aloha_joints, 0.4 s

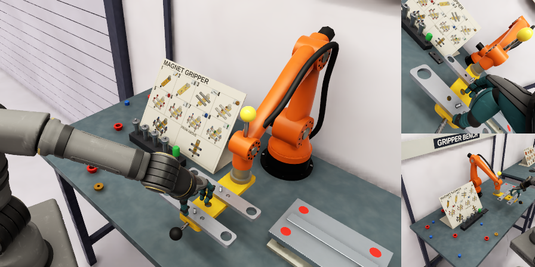R joints 45 7 14 108 36 44 -69, 467 -150 181, 0 0 -100, 96 27 0, 49, tips 12 9 104, 18 69 106, 3 70 105. Torso joints 553. Base. Camera 204 -597 782, 42 68 -60, 86 -52 1
[0.789, 0.130, 0.252, 1.879, 0.630, 0.768, -1.199, 0.60, 0.012, 0.009, 0.104, 0.018, 0.069, 0.106, 0.003, 0.070, 0.105, 0.553, 0.000, 0.000, 0.000]

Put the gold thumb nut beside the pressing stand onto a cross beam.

[0.789, 0.118, 0.247, 1.860, 0.619, 0.797, -1.180, 0.60, 0.013, 0.009, 0.104, 0.018, 0.069, 0.106, 0.003, 0.070, 0.105, 0.553, 0.000, 0.000, 0.000]
